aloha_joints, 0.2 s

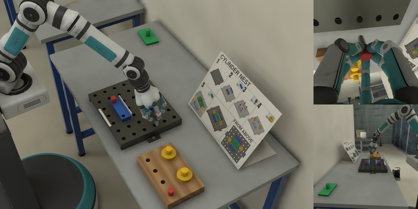R joints 45 27 101 -1 32 12, 496 -443 133, 23 -25 -94, 52 -79 33, 19, tips 0 -18 147, 16 -5 146, 11 14 146, -10 14 146, -17 -6 147. Torso joints 673. Base. Camera -126 -1420 1372, 38 59 -71, 84 -54 0
[0.790, 0.464, 1.770, -0.016, 0.564, 0.205, 0.12, 0.000, -0.018, 0.147, 0.016, -0.005, 0.146, 0.011, 0.014, 0.146, -0.010, 0.014, 0.146, -0.017, -0.006, 0.147, 0.673, 0.000, 0.000, 0.000]

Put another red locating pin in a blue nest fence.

[0.711, 0.437, 1.812, -0.005, 0.560, 0.198, 0.03, 0.000, -0.003, 0.138, -0.004, 0.000, 0.134, -0.002, -0.003, 0.133, 0.001, -0.002, 0.134, 0.004, 0.001, 0.134, 0.673, 0.000, 0.000, 0.000]
